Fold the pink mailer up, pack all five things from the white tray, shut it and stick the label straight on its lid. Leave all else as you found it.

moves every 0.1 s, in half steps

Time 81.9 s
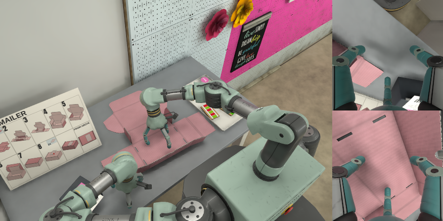C550 R501773435521594472458483411111t500436646i555532647m445532646e557702443 L467772371496600506521506402110t500563647i555468646m445468647e433697310

R546482516500512500500 L519478533500512500500
R540518514500512500500 L517512527499510502500
R525534510 L512526517499508502500
L505520507
hold
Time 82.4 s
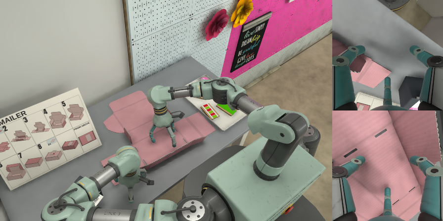C550 R507774438519594471453483414111t500436646i555532647m445532646e564703448 L469772376496600506514506401110t500563647i555468646m445468647e434698316

hold
hold
hold
hold
hold
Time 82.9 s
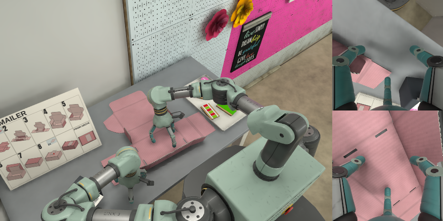C550 R507775438519594471453483414111t500436646i555532647m445532646e564703448 L469773376496600506514506401110t500563647i555468646m445468647e434698316

R512496492497500500500
R520496485496500499500 L502500501
R522500482496500499500 L497508508
R518506484 L493516515
R513512490 L487520523
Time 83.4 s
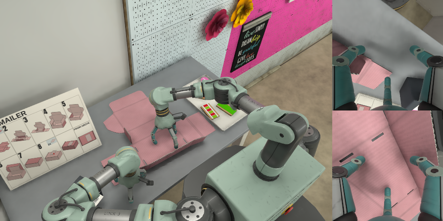C550 R509775436520593469452481414111t500436646i555532647m445532646e567704449 L469774377496600506514506401110t500563647i555468646m445468647e434699316

R508514496 L484516526
R506512499 L484510523
L487504523
L486502524501504498500
Rm499499501 L481500531502510497500
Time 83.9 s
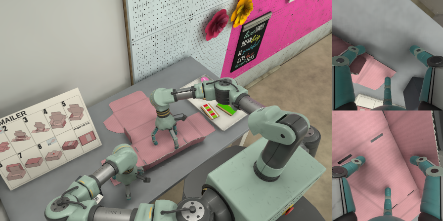C550 R510776435519593470452482414110t500437646i555532647m446533646e567704449 L466776381496600506513506401110t500563647i555468646m445468647e435700319

L476500540501518496500
Rt500499501m498499501 L474498551501524496500
Rm498498501 L477496564501528496500
L485494573501530493500
Ri502501500 L495494577498532493500
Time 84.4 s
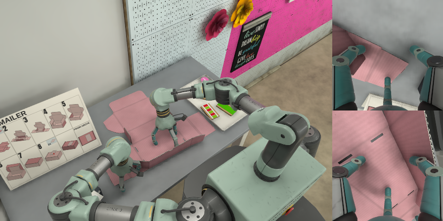C550 R510776436519593470452482414109t500437647i554531647m446533647e567704449 L461777391501600507498507400110t500563647i555469646m445468647e436701324

R505512497496498499500m497498500 L506496576498534493500
L511496557
L509496533500514497500i500498500
Ri502502500m496498500
Rt500499500 L502498504500502500500i501497500
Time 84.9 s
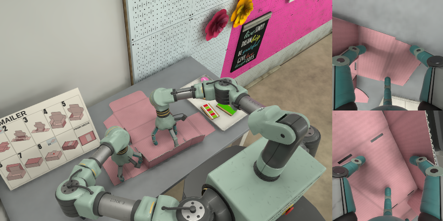C550 R510776435519593470452482414110t500437647i554531647m446532647e567704449 L462776401505600505483506402110t500563647i554469647m445468647e438702333

L502498501
R506512499i502501499m496498500
hold
hold
L502498501
Rm495498500
Ri501501500
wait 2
L513498523498510499500
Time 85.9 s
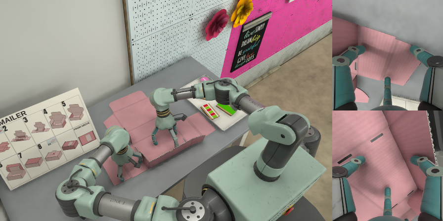C550 R510776435519593470452482414111t500436647i555532646m446532647e567704449 L462776402505600505482506402110t500563647i555468647m445468647e438702333

L526496544496522499500
L544494558494532498500
Rm494498500 L558494556491536498500
Ri500499500 L563496543490538500500
Ri499499500 L566500530492538501500
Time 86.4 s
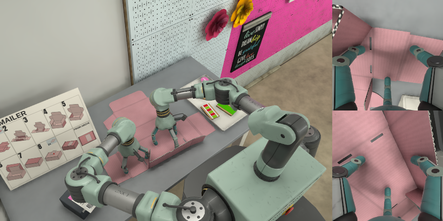C550 R510776435519593469453482414112t500436647i556533646m446532647e567704449 L469776410507600500464502407110t500563647i555468647m445468647e442702346

L563502514493536502500
L556504504495532503500i501500500
L547502496495526503500
Rm494497500 L537500491496522502500i502500499
L527498491498518503500
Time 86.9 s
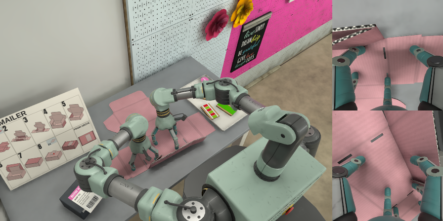C550 R510776435519593470453482414111t500437647i555532646m445532647e567704449 L480777412504600495445498416110t500563647i554468647m445468647e446703353

L520498491499514502500i503500499
hold
Rm493497500 L504500495500502500500i506500500
L482502503501488498500i508501500
L456502511502472497500i510501500
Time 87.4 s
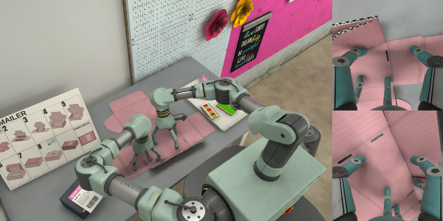C550 R510776435519593469453481414111t500436647i555532646m445532647e567704449 L481776411504600495442498419109t500563647i551468647m445468647e446703354

L428500501507456495500
R503510500 L410492482511446496500i505500500e466504430
R500498503 L406480451513440500500i502500500
R499484507 L415462430513442503500t500495500i497500500m504502500
R496468515m493498499 L437420447510464503500t500488500i489504500m510506500
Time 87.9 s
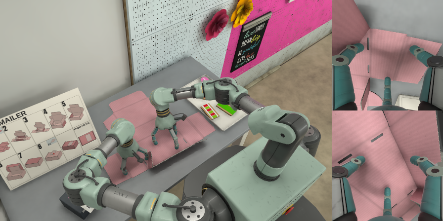C550 R510775436519593469453481414112t500436647i555532646m443531647e567704449 L465775406506600502473504404112t500562647i559469647m446469647e440702339

R493450518 L460388483508494503500t500489500i488504500m511506500
R492430517t500501500m503502500 L483400553506536502500i489505500m510506500
R497416513502500501500m505502500 L497438613504570501500t500497500i489505500m510506498
R502414501511504506500m505502500 L503474656504594501500t500498500i489506500m510506495
R512418489519510508500m503501500e533430526 L504498672504600501500t500496500i489506496m510506491
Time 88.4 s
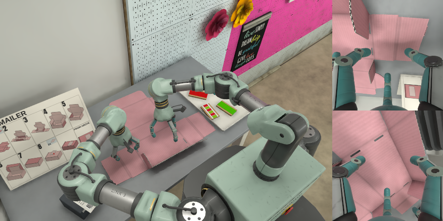C550 R508763439519593470453482414112t500437647i555532646m443531646e567695451 L460760417506600506452508413079t500551647i542476647m462478645e441695345

R527432478527524508500 L508536654505590504500t500493499i490506491m510506488
R546442475526536506500 L510576623502574507500t500489493i489506487m504502494
R559458478524546502500 L510600577498550509500t500488490i496502494m504502495
R565470483521552499500 L507604539496528512500t500488488i496502494
R566484488517556498500 L501608508493512512500t500491495i497502499m497499504
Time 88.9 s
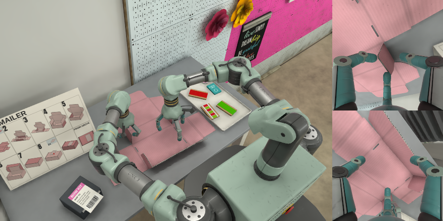C550 R515753436511598482437493423112t500437647i555532646m444532646e578682457 L461767440506600505418508443047t500537639i529483635m481487624e457703368

R562492493514558498500 L496610492488504511500t500492501i490506495m498501508
R559494496512560497500 L488592486489500507500t500490501i483510491m504505505
R562490493512560497500 L485528490t500505502i502499499m495498503
R566488488513560500500 L481504479t500505497i507496502
R567490487513560500500 L471502469t500509497i512493504
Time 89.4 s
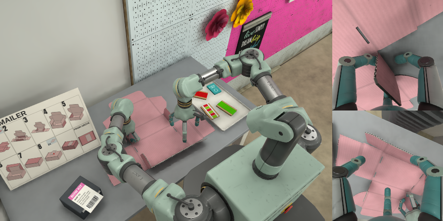C550 R528751435506599490410501457112t500437647i555532646m444532646e590675461 L459782440500600500416500445038t500528635i523487631m477487631e461709370

R565492486512560502500 L462500467t500506497i506497502
R564492487512560502500 L457500471t500502497m498499501
R563492489510560503500 L460500473t500499499
R564490490510560503500 L467500477t500498500i502501501m499500501
R564490490510560503500 L477500481
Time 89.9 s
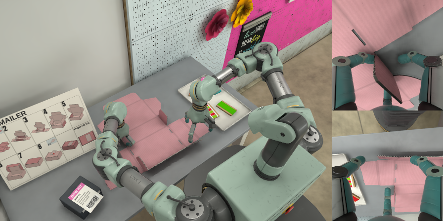C550 R539750433501600496400501493112t500437647i555532646m444532646e601669462 L453782436501600500416500445049t500533632i528482632m473484632e457710366

R566490491509560505500 L484498488t500499501i501502501m499500501
R566494494509560505500 L498492496
R567500497508560506500 L509482502i501503501m499500501
R562518496508558506500 L512450504501500498500i500503501
R555536495505552507500 L513414503504502495500t500501502i503499504m496498504
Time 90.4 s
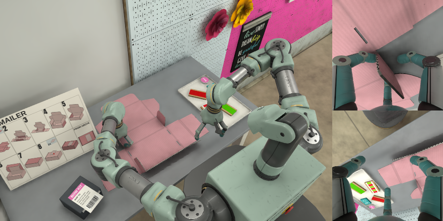C550 R553750432497600503407496537112t500437647i555532646m444532646e612665462 L451780435501600500417500445048t500532633i529485633m472484633e456709365

R541558497503538505500 L527380496502510491500t500506508i506495511m493496511
R526574500502524504500 L551364484497524488500t500521513i514490512m485491512
R513582500502512501500 L591382465485548483500t500519511i513491509m487492509
R504582501 L625416443475568480500t500504502i498500499m501501499
R501574498 L641474439466576473500t500499501i501500501m499500501
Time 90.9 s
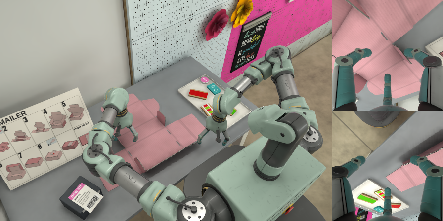C550 R558763433496600505415494552112t500437647i555532646m444532646e615676463 L463759431508600495407506463081t500549646i542476646m459476646e452697364

R501562498 L638524449461570466500t500507501i507496501m492496501
R501540496 L607570462462548470500t500518501i516491502m484490502
L571596475472526478500t500515501m487492501
L538582481t500508500i508495500
R500500497 L517550488492504494500
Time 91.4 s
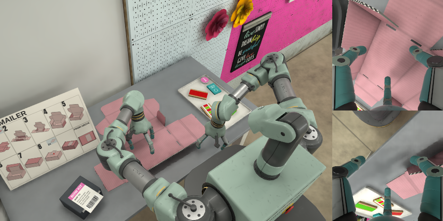C550 R558772433496600505415494552112t500437647i555532646m444532646e614683464 L483770424520593469402518491109t500563647i554469647m446469647e461705372

L506520492
hold
hold
hold
hold
hold
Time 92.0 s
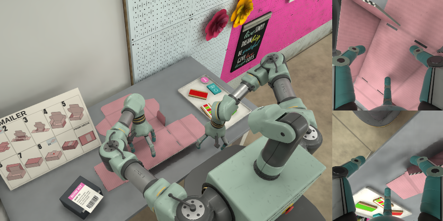C550 R558772433496600505415493552112t500437647i555532646m444532646e614683464 L484772423520593468402518491110t500563647i555468647m445468647e462707372

hold
R498496496 L499496494
hold
hold
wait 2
R504498514500496500500
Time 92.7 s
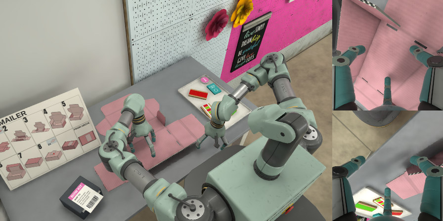C550 R558772433496600505415493552112t500437647i555532646m444532646e614683464 L484772423520593468402518491110t500563647i555468647m445468647e462707372

R508500525500492500500
R508500525500492500500
R506498515
hold
hold
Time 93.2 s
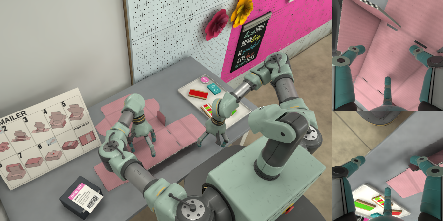C550 R559772437495600505413494549112t500437647i555532646m444532646e617683464 L484772423520593468402518491110t500563647i555468647m445468647e462707372

hold
hold
L513468490506496502500t500496500i498501500m501501500
L528440481509492505500t500490500i491505501m509505501
L554426461515492510500t500494500i494503500m506503500
L574434439518494512500t500498500i497502500m503502500
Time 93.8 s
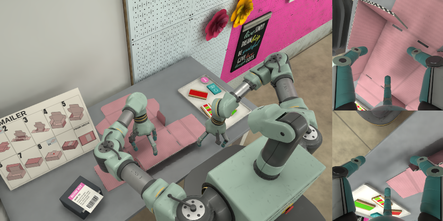C550 R559772437495600505413494549112t500437647i555532646m444532646e617682464 L487766421519594473402516489097t500556647i549471647m451472647e458703369

L581462424i497502499m503502499
L575488419509498505500i497502500m503502500
L555522434t500498500i497502500m503502500
L533550455t500496500m502501500
L513566480t500495500i493504500m507504500
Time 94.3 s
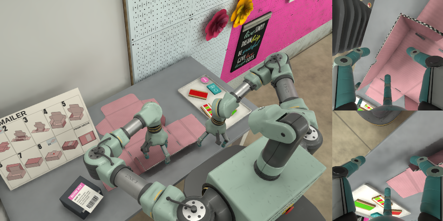C550 R559772437495600505413494549112t500437647i555532646m444532646e617683464 L500765408515597480401513489091t500555647i546474647m454474647e452703362

L498568499t500487499i483510498m517510498
L489556514t500501500i499500500m501500500
R500498497 L483542522t500502500i506497500m494497500
R495504503 L484528523
R488512511503500500500 L488522516i505497500m495497500
